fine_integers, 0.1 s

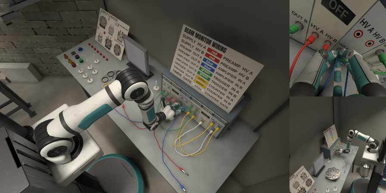R 692 -97 72, 94 -1 -34, -12 -95 -29, 8, tips 0 -12 147, 10 -3 146, 6 9 147, -8 11 147, -13 -5 147. Base. Camera 186 -435 1064, 34 46 -82, 74 -67 -7
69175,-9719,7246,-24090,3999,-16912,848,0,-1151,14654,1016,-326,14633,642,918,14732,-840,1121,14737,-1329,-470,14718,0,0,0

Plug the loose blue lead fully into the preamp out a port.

70072,-9742,7193,-24069,3971,-16933,743,0,639,13561,-1270,377,12941,-947,-1269,12839,763,-1068,12943,1269,437,12920,8,1,2
